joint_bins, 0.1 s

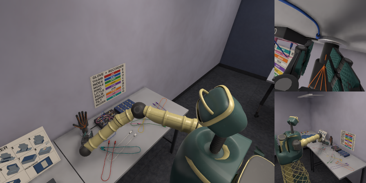R joints 95 -19 46 63 -125 -86 -52, 902 219 60, 78 -49 -38, 53 85 -1, 42. Torso joints 656. Base. Camera -9 565 1152, 58 -58 -58, -70 -72 3

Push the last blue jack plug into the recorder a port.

127 129 126 129 127 129 129 59 128 128 128 128
